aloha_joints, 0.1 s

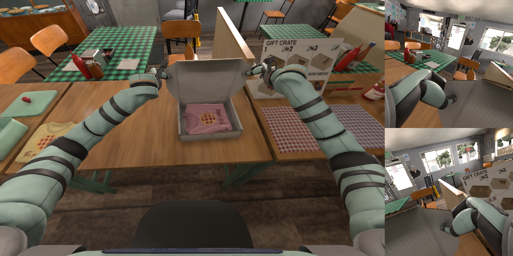R joints 45 49 -19 97 52 -58 109, 666 -232 222, 50 71 -50, 82 -58 0, 0, tips 12 31 104, 18 41 105, 3 44 105. L joints 55 37 -36 106 33 -86 149, 639 99 223, 62 -61 -50, -70 -71 0, 0, tips 12 -32 103, 18 -42 105, 4 -46 106. Torso joints 230. Base. Head 0 47. Camera 145 -1 543, 57 0 -82, 0 -100 0
[0.956, 0.638, -0.627, 1.849, 0.579, -1.502, 2.604, 0.00, 0.012, -0.032, 0.103, 0.018, -0.042, 0.105, 0.004, -0.046, 0.106, 0.780, 0.848, -0.326, 1.688, 0.906, -1.006, 1.911, 0.00, 0.012, 0.031, 0.104, 0.018, 0.041, 0.105, 0.003, 0.044, 0.105, 0.230, 0.000, 0.000, 0.000, 0.000, 0.821]

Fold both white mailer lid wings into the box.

[0.938, 0.535, -0.592, 1.858, 0.515, -1.664, 2.669, 0.00, 0.016, -0.043, 0.100, 0.017, -0.035, 0.102, 0.004, -0.038, 0.102, 0.764, 0.793, -0.306, 1.754, 0.774, -1.131, 2.073, 0.00, 0.015, 0.045, 0.099, 0.017, 0.034, 0.102, 0.004, 0.042, 0.104, 0.229, 0.000, 0.000, 0.000, 0.001, 0.821]
